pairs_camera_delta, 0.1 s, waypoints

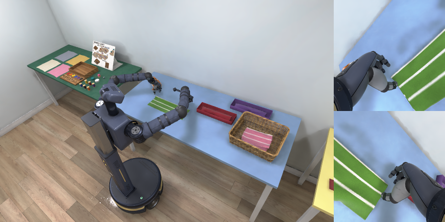R 177 -60 1870, -3 84 53, 45 -47 76, 33, tips 15 14 124, 15 80 125, 7 44 75, -10 40 66, -22 39 59. L -96 -189 2047, -5 84 55, -74 33 -58, 32, tips 15 -14 125, 15 -80 125, 6 -43 74, -10 -40 66, -21 -39 60. Base. Camera 1336, -10 -72 -69

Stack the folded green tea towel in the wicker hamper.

R: position x=-18 y=-5 z=-6 rotation rx=+1.2 ry=-5.1 rz=-6.3 thumb thumb_x=+0 thumb_y=-1 thumb_z=+0 index index_x=+0 index_y=+0 index_z=+0 middle middle_x=+0 middle_y=+0 middle_z=+0 ring ring_x=+0 ring_y=+1 ring_z=-1 little little_x=+0 little_y=+0 little_z=+0 | L: position x=+10 y=-2 z=-13 rotation rx=+1.9 ry=+7.2 rz=+4.8 thumb thumb_x=+0 thumb_y=+1 thumb_z=+0 index index_x=+0 index_y=+0 index_z=+0 middle middle_x=+0 middle_y=+0 middle_z=+0 ring ring_x=+0 ring_y=+0 ring_z=-1 little little_x=+0 little_y=+0 little_z=+0
